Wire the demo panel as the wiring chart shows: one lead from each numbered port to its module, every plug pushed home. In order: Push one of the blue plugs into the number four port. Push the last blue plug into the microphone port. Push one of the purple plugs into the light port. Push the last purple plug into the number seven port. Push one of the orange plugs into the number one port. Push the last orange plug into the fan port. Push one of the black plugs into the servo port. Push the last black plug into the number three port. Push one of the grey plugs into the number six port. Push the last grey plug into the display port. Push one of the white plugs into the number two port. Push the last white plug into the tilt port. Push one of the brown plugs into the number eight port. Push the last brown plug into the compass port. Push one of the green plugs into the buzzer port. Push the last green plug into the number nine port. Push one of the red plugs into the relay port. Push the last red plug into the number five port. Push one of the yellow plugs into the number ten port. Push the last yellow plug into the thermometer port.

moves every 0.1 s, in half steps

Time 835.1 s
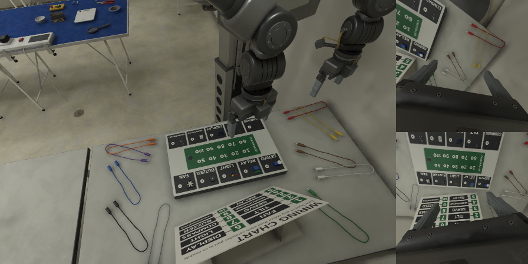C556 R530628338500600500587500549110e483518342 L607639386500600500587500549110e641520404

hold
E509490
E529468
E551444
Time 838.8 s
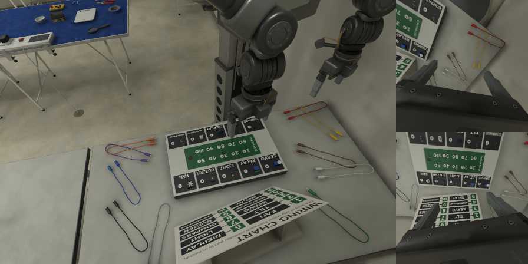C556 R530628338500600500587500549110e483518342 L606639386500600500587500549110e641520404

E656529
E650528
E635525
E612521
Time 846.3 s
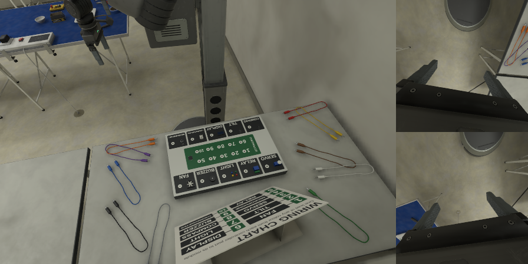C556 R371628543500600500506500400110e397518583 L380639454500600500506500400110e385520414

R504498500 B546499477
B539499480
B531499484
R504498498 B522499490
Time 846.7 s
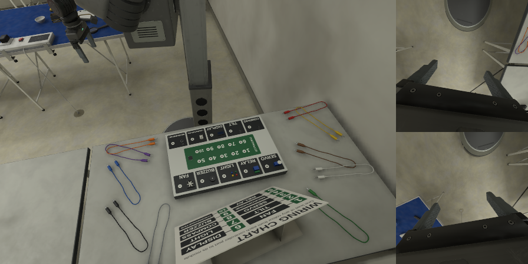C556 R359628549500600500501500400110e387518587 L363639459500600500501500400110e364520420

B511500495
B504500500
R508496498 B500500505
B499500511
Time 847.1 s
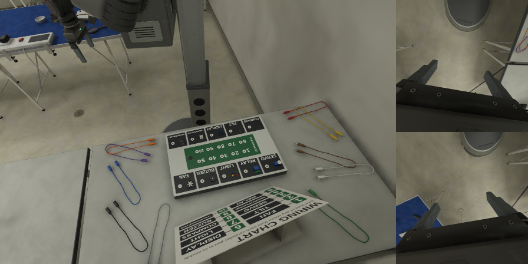C556 R358628548500600500501500400110e383518587 L363639458500600500502500400110e361520420

B500500518
B501500525
L496502498 B501500531
R498500496 B500500537
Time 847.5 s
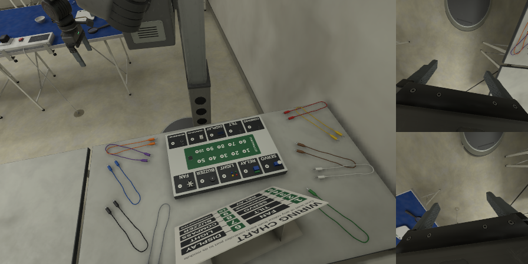C556 R350628539500600500510500400110e375518582 L362639450500600500510500400110e365520413

B500500544
B501500549
R500498498 B501500554
L498500498 B501500559
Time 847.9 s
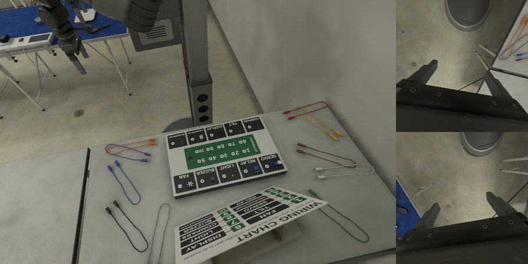C556 R340628521500600500525500403110e358518568 L366639435500600500525500403110e373520400

B501500564
B502500567
B502500573
B501500575
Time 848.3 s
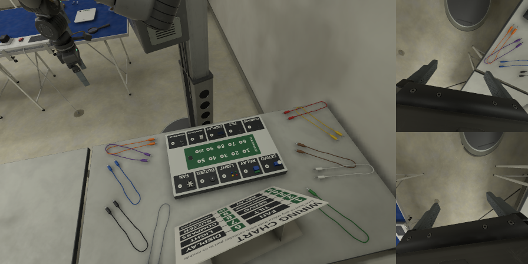C556 R329628495500600500545500411110e338518545 L373639416500600500545500411110e387520383

B501500578
B502500581
R501500498 B502500582
L501500498 B501500582
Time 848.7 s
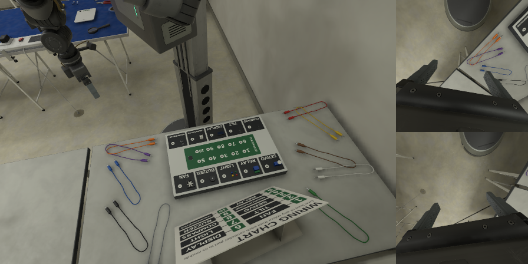C556 R325628462500600500565500424110e321518513 L387639396500600500565500424110e408520368

B501500584
B502500584
B502500585
B502500584
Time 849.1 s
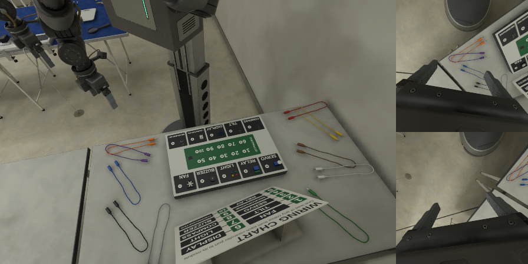C556 R329628428500600500582500443110e313518476 L406639380500600500582500443110e433520358

B502500582
B502500581
B501500579
B501500574
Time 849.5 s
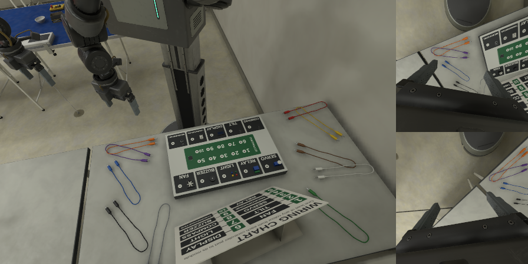C556 R341628397500600500594500465110e313518440 L427639369500600500594500465110e459520355

B501500572
B502500568
B502500563
B501500558
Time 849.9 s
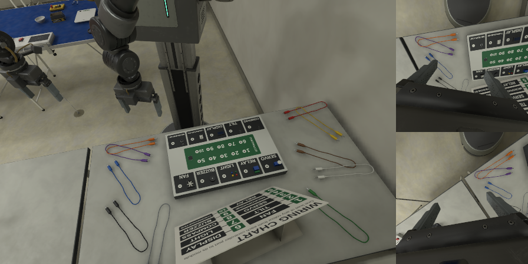C556 R356628375500600500599500484110e321518410 L446639365500600500599500485110e481520357

B501500553
R499498504 B501500549
L498500502 B501500544
B501500536
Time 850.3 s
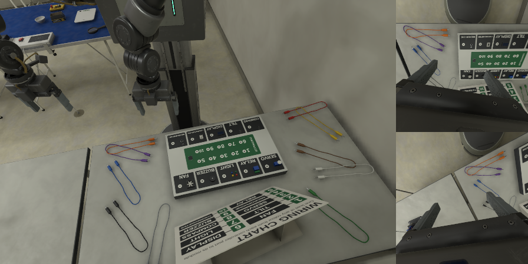C556 R370628361500600500600500499110e330518390 L459639364500600500600500499110e497520362

B501500530
B500500524
B500500518
R498500504 L498498502 B500500511
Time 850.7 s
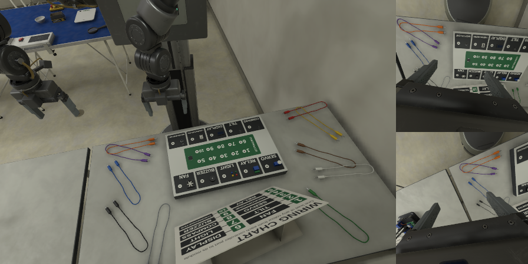C556 R376628356500600500600500505110e336518380 L466639364500600500600500506110e504520365

B500500505
hold
hold
hold
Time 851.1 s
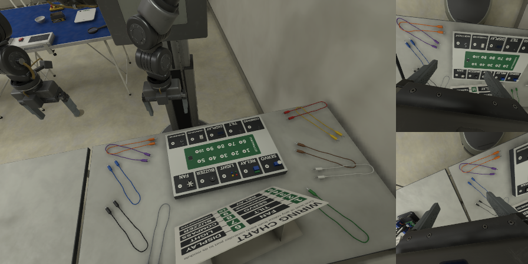C556 R377628355500600500600500506110e336518379 L466639364500600500600500506110e505520366

R500508500e500508500 L500508500e500508500
R502522500e500524500 L502524500e500524500
R502540500e500540498 L502540500e500540500
R500552500e500548496 L500550500e498550498
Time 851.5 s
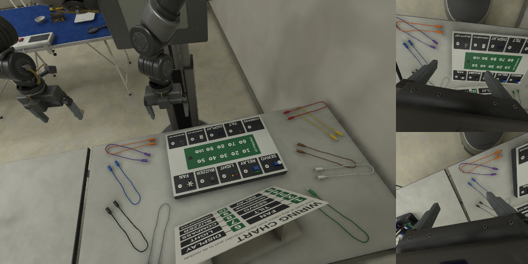C556 R377634356500600500600500506110e336522379 L466645364500600500600500506110e505524365

R498554500e500550494 L500554500e498552496
R500544500e500542498 L500544500e500544498
R502540500e500540500 L500540500e500540500
R502538502e500540502 L500538502e500538502
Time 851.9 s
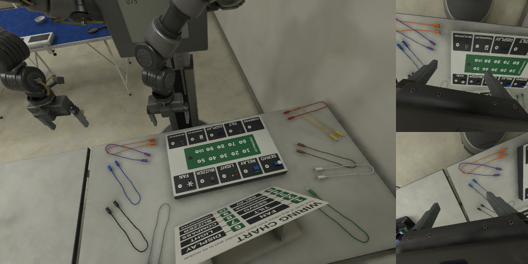C556 R377644355500600500600500506110e336532378 L466655364500600500600500506110e504534365

R500530502e500536506 L502532502e502534504
R500516500e500522508 L500518500e504520504
hold
hold
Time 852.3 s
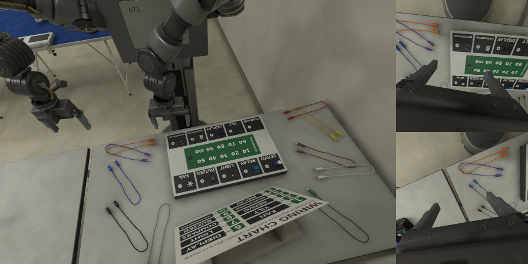C556 R377647355500600500600500506110e336537380 L466658364500600500600500506110e505539366

hold
L502502502
L500500500
L500500500
R496500500
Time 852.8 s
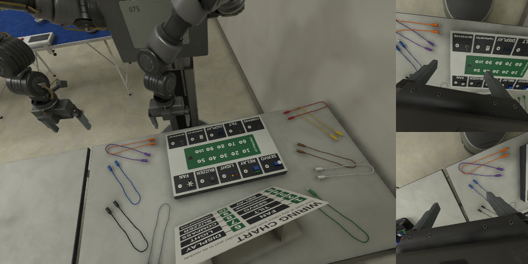C556 R377647355500600500600500506110e336537379 L466658364500600500600500506110e505539365

R488498499498504500500
R476494497496506502500
R466490496496508502500
R456490495496510502500e474492533
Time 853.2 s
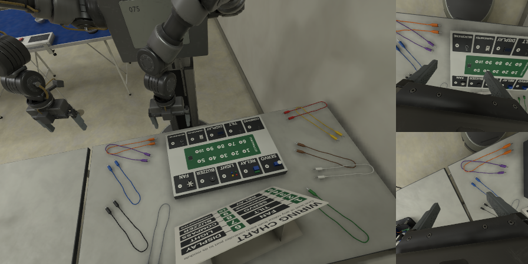C556 R372646355499600498600501502110e333537383 L466658364500600500600500506110e505539365

R446490499494514502500e472492538
R438488500492516504500e465494548
R434488502492518502500e461500554
R427490508492520500500e454506562
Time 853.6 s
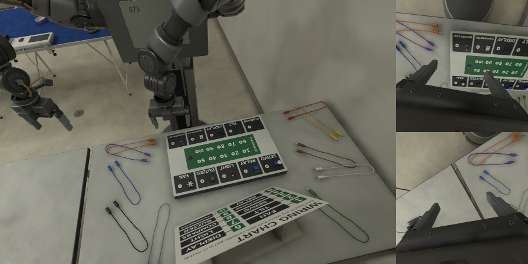C556 R360644355498600493600502491110e326536393 L466659364500600500600500506110e505539365

R425494514492520500500e452510565
R427502520494520500500e452520565
R431508524494522498500e452530569
R436516528494522494500e450538573
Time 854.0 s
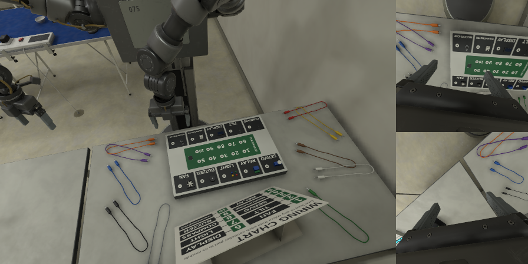C556 R344644358498599489597499476110e315540407 L466658364500600500600500506110e505539365

R444526533496520492500
R456538538499518490500
R470548536499516488500
R486556533499512486500e461582554
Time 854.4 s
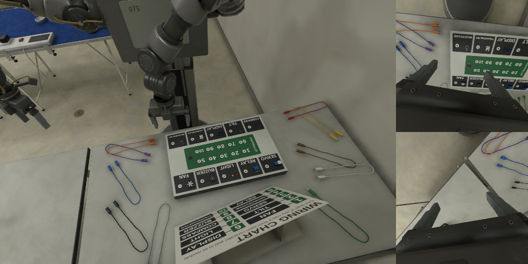C556 R335651366504599486592491463110e305552422 L466658364500600500600500506110e505539365

R504564530501508484500e465594544
R525570525503504482500e472602528 L502500500
R541574518503498480500e481608515
R560574509503494480500e488610499
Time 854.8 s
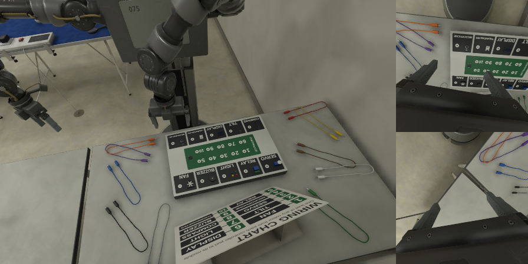C556 R339666371517598487589479460110e299573429 L466658364500600500600500506110e505539365

R574570504503488482500
R586564497503482482500e506604466
R595558491503478484500e515594451
R601550486501474486500e524582435 L500500500
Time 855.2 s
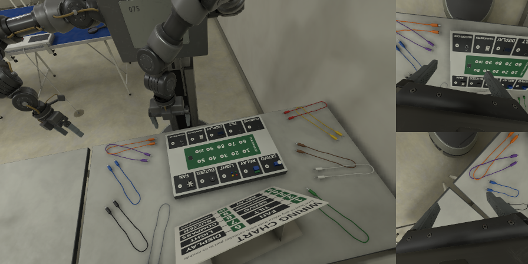C556 R356680371532595493590468470110e300595422 L466658364500600500600500506110e505539365

R601542486501470490500e528570429
R599534484500466492500e535558420
R595524481498462496500e541546412
R589516481496460500500e547532407
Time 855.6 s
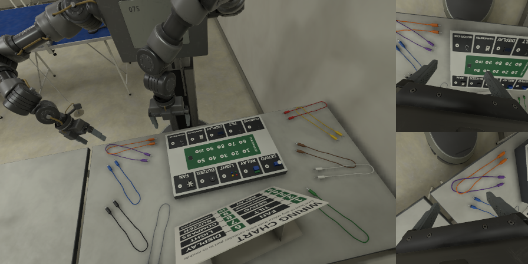C556 R377688367538593501592462493110e307608405 L466658364500600500600500506110e505539365

R579510480496462504500e551520407
R567506480494462508500e553502407
R555504479491460510500e555490411
R543500476491462514500e555480415
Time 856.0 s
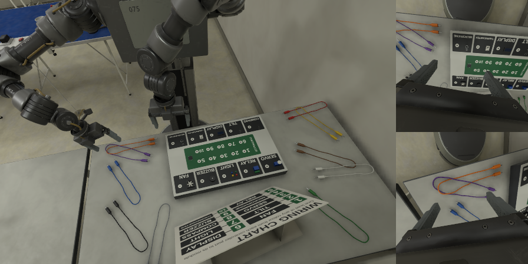C556 R391689363532594507592467521110e318609386 L466658364500600500600500506110e505539365

R533496476491464516500e554478423
R523492475491468516500e552468431
R515490475491470516500e552460437
R507490474491472518500e545460446
